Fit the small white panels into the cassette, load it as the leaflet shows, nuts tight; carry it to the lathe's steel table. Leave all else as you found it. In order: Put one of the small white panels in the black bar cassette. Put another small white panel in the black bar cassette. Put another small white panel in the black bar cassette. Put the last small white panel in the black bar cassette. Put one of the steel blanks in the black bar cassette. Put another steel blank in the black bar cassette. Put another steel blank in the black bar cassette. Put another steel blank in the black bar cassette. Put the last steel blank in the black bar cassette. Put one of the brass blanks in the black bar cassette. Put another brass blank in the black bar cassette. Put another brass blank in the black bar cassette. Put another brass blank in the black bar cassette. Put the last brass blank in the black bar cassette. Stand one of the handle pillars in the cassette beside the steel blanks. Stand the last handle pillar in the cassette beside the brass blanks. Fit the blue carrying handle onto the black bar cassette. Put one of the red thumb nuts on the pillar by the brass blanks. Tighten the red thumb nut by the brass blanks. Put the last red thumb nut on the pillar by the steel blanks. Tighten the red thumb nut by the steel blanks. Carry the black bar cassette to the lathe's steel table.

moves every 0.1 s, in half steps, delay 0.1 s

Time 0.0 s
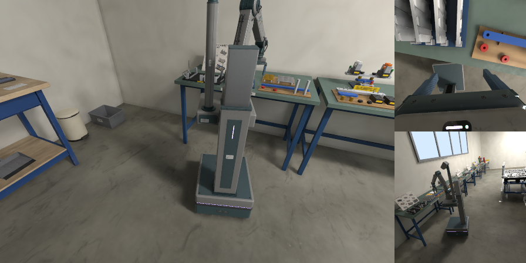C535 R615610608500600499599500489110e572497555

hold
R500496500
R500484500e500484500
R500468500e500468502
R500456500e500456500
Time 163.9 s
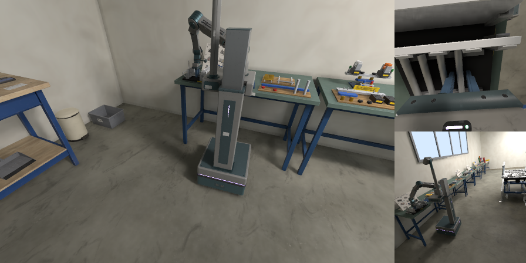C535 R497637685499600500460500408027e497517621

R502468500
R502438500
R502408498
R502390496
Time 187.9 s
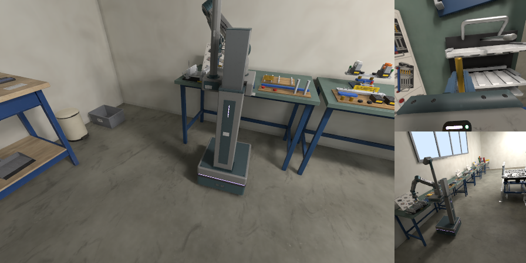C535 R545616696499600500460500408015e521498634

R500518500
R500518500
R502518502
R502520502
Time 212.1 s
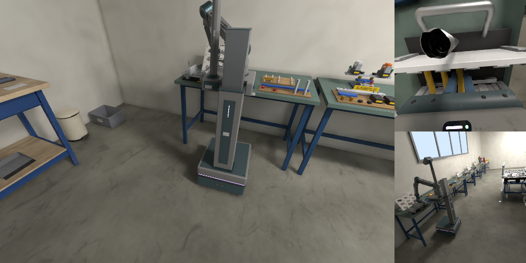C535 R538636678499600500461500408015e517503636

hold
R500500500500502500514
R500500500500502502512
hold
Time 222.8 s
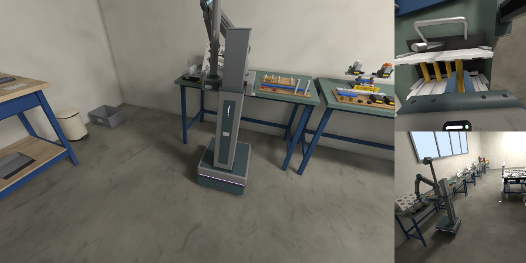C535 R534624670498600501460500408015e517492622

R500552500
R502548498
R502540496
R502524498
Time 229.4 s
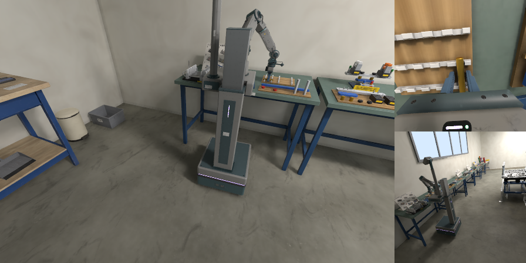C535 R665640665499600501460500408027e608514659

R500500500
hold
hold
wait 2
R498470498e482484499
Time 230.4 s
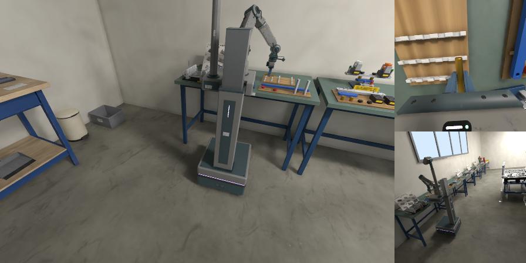C535 R664626665499600501460500408015e604508657

R476388500
R448402498
R417420496e415438460
R393446494
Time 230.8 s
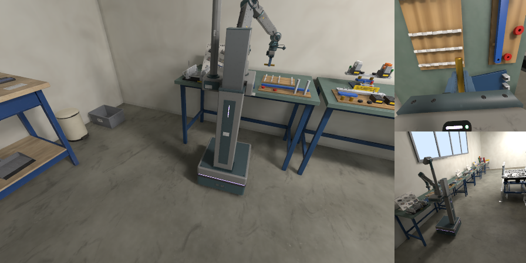C535 R657604664499600501460501408015e592493649

R377470491
R369490490
R365498490
R363498492
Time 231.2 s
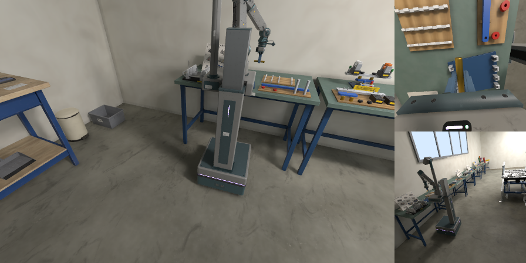C535 R631598663499600501460501408015e573482639

R365498496e422474446
R364500502
R360502506
R360500504
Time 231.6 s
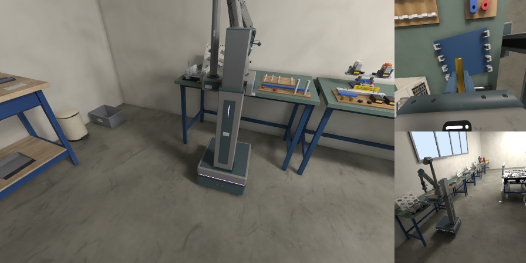C535 R602598663499600501460500408015e557476627

R364500500
R363500496
R361502494e438502444
R363500494
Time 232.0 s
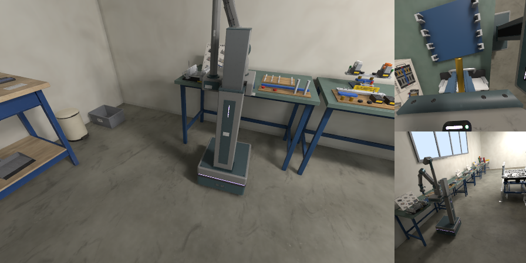C535 R573599663499600501460500408015e544473615

R365498494
R367500492
R373508491
R395524494
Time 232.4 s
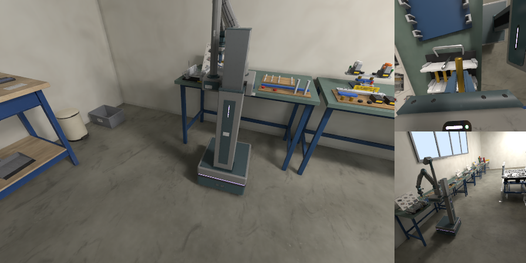C535 R544599661499600501460500408015e531475604

R424538500
R458552503
R480562501
R494560500e473534540
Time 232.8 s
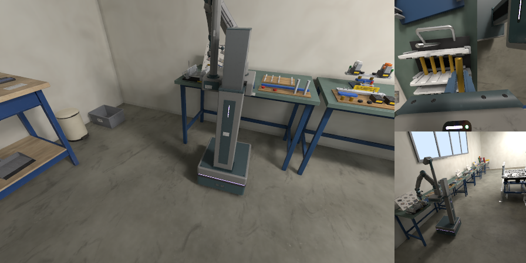C535 R530608661499600501460500408015e521481603

R498550500
R500528498
hold
hold
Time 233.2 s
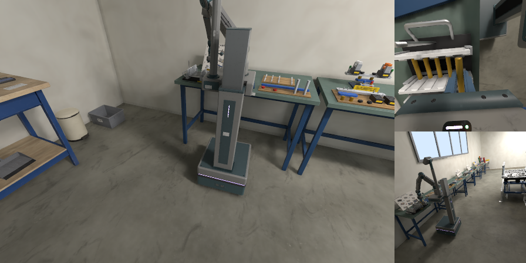C535 R529617661499600501460500408015e517487610

hold
hold
R504506502
R506510502
R506514502
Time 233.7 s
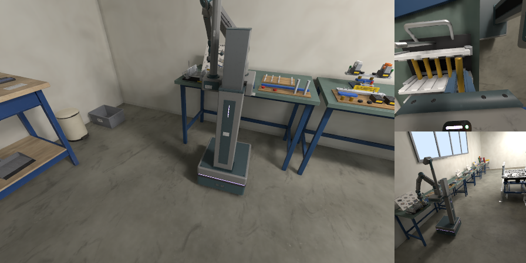C535 R530617661499600501460500408015e517487611

R502514500
R502516500
R500522502
R500532502
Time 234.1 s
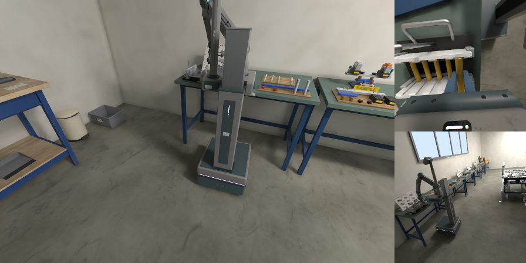C535 R530621661499600501460500408015e516488614

R500542502
R498548500
R498550498
R500548500
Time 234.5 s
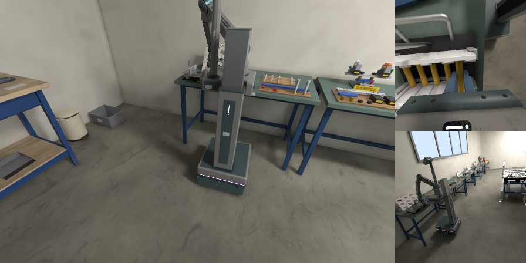C535 R530629661499600501460500408015e515493621

R502540502
R502522502500498502500
R502506500
hold
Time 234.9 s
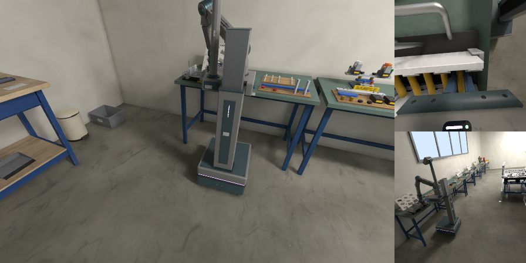C535 R530637661499600500461500408015e514498628

hold
R500500500
hold
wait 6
R500500500500500500521
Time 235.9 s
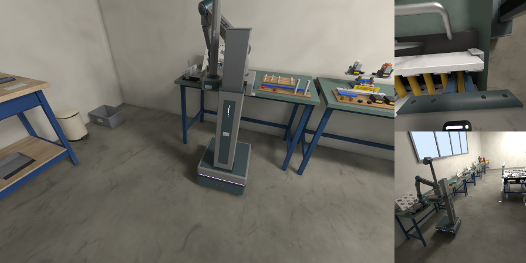C535 R530637661498600500461500408015e515498628

hold
hold
hold
R502494500
R504470498
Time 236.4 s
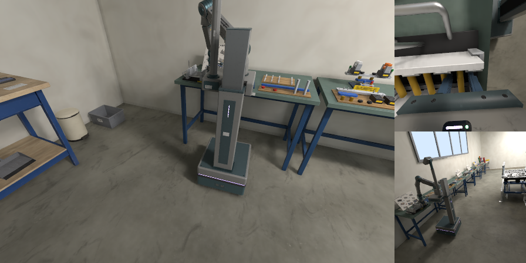C535 R530637661498600500461500408036e515498628

R504442496
R502414498
R500398500
R502388502e524442412
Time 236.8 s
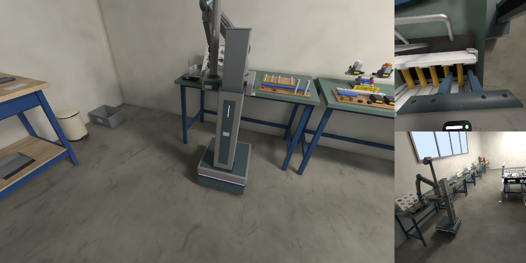C535 R531626661498600501461500408036e517491620

R510388501
R536398501500492500500
R570416501500484500500
R604448496500474498500
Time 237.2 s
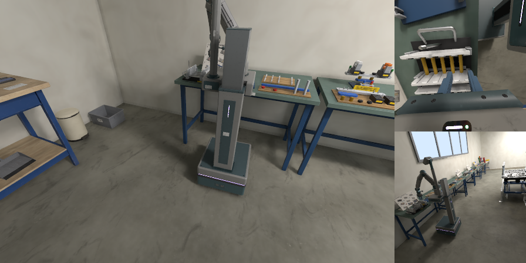C535 R534603661498600501463500407036e525478603

R624478489498470498500
R633496488498468498500
R638502490500466498500
R639500488500466498500
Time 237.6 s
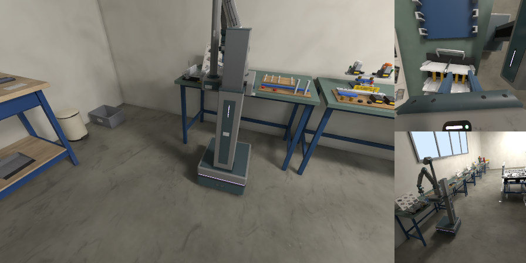C535 R558596659498600500482500402036e543470604

R639496486500468498500e562492527
R637498484500468500500e556498530
R633500480500466500500e555502534
R630500474500466498500
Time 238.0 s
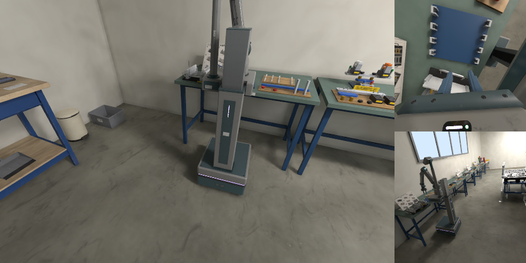C535 R586596655498600500506500400036e557468610

R628498466500466498500
R629498460500466498500
R631500456500466498500
R629502450500466498500
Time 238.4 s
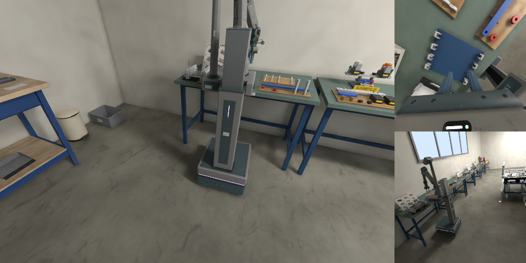C535 R613596648498600500531500405036e570469615

R626502445500466498500
R620500435500466498500
R615500429500468500500e573514511
R613502422500468500500e575518507
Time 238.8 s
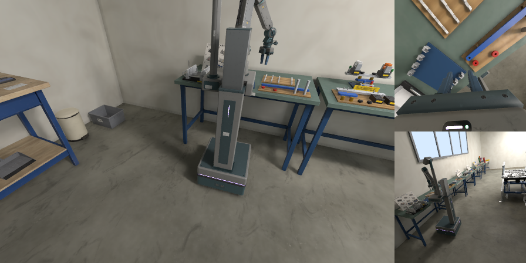C535 R640596636499600499553500415036e585471619

R610504416500466498500e580520498
R604506410500466498500e581520490
R600504410500468498500
R596500411500468500500
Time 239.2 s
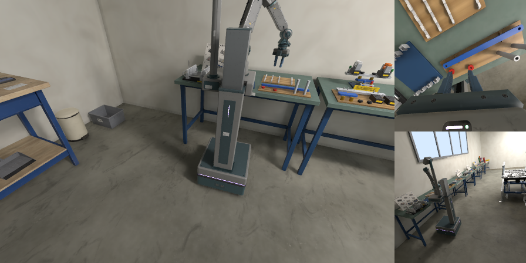C535 R663597618499600499572500431036e602475619

R596496409500468500500
R592494411500468498500
R586498421500470498500
R568518441500478498500
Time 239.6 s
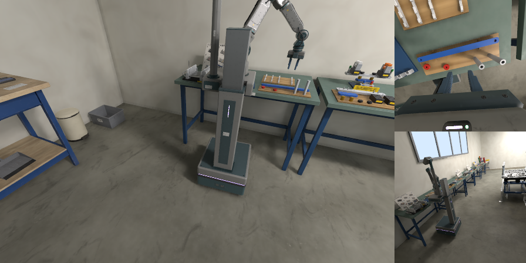C535 R683596599499600499586501449036e618480612

R549540460500486500500
R527550480500492500500
R510546493
R500526500e511514509
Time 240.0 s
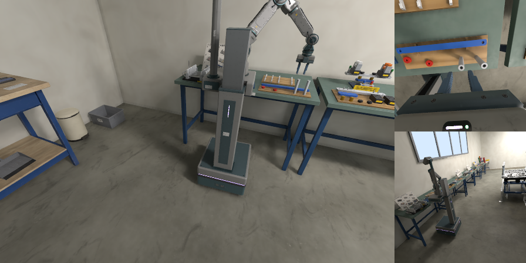C535 R694603589499600499592501460036e631487608

Re501504510
hold
hold
hold
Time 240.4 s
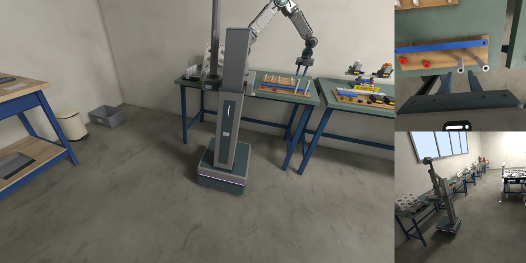C535 R694606589499600499592500460036e632489610

R500504500
R500516500
R502530500
R502538502
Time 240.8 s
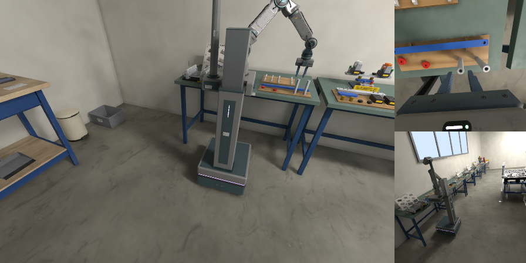C535 R694609589499600499592500460036e633489610

R502538504
R502538502
R502538502
R502538500
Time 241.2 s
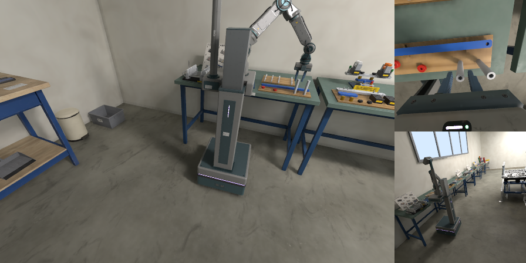C535 R695617589499600499592501460036e637494610

R500534500
R498520500
hold
R500500500
